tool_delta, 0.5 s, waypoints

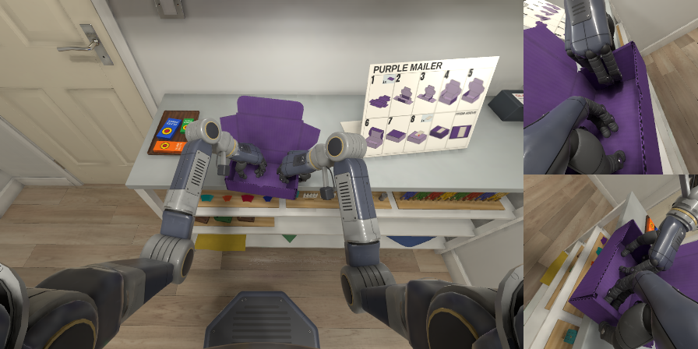R 104 582 389, 14 96 23, -97 9 21, 23, tips 15 30 123, 24 69 126, 6 68 125, -10 41 62, -21 40 56. L -34 599 420, -1 100 1, -96 0 -27, 27, tips 16 -24 123, 23 -67 124, 6 -66 124, -10 -41 60, -22 -40 55. Base. Head 0 55. Camera 1416, 0 82 57, 100 0 0

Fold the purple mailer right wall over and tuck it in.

R500506505510490500488t501503499i500500500m500500500r500500501l500500500 L503501516500501500498t499497501i500500501m500498500r500499500l501500499 B500500500
